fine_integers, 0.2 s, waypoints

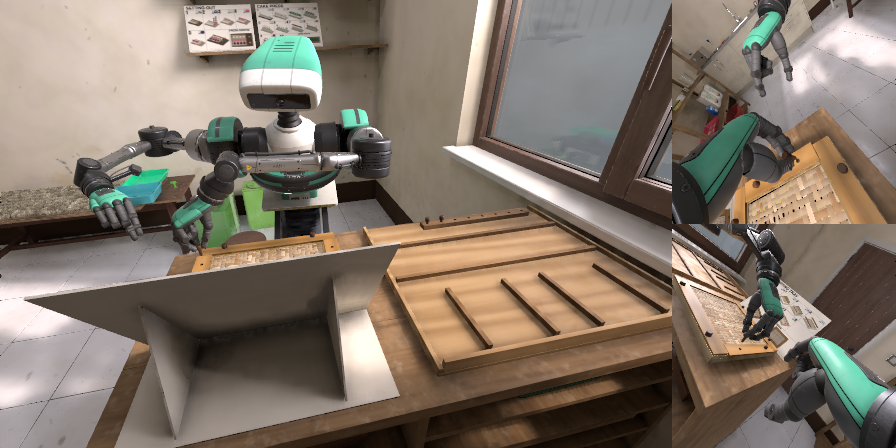R 425 -383 112, 35 33 -88, 64 60 48, 50, tips 15 2 124, 15 91 125, 6 44 74, -9 40 66, -21 40 59. L 456 -229 86, 0 -4 -100, -10 99 -4, 5, tips 15 -36 124, 24 -54 125, 6 -58 125, -10 -43 56, -22 -42 51. Base. Camera 1098 70 476, -87 5 -49, 8 100 -4
42458,-38305,11243,11350,26331,6772,5042,1502,200,12430,1527,9126,12538,641,4358,7444,-946,4041,6635,-2148,3957,5941,45565,-22885,8627,1562,-31323,597,485,1487,-3641,12409,2358,-5423,12491,631,-5829,12543,-990,-4296,5609,-2172,-4154,5094,0,0,0

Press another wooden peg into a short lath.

42481,-38270,11289,11348,26328,6778,5013,1486,181,12429,1529,9143,12536,642,4359,7454,-948,4045,6642,-2136,3956,5945,45816,-23409,7288,1606,-31399,695,0,1517,-4683,12074,2257,-5061,12341,590,-5222,12230,-1006,-4268,5658,-2104,-4072,5174,6,-9,0
